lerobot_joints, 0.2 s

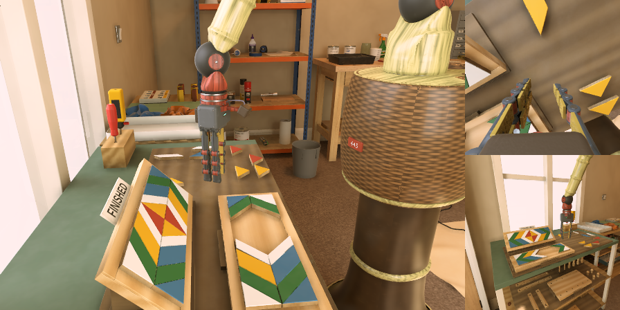R joints 4 32 40 81 1 27 36, 601 -38 77, 0 1 -100, -65 -76 0, 43. Torso joints 373. Base. Camera 838 758 445, -31 -88 -37, -94 34 -1
{"j1.pos": 4.0, "j2.pos": 31.6, "j3.pos": 39.8, "j4.pos": 81.5, "j5.pos": 0.7, "j6.pos": 27.1, "j7.pos": 36.0, "grip.pos": 33, "t1.pos": 373.2, "forward.pos": 0.0, "left.pos": 0.0, "turn_left.pos": 0.0}

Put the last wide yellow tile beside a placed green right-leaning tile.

{"j1.pos": 7.7, "j2.pos": 36.6, "j3.pos": 36.7, "j4.pos": 75.2, "j5.pos": 0.4, "j6.pos": 31.1, "j7.pos": 23.9, "grip.pos": 33, "t1.pos": 373.2, "forward.pos": 0.1, "left.pos": 0.1, "turn_left.pos": 0.0}
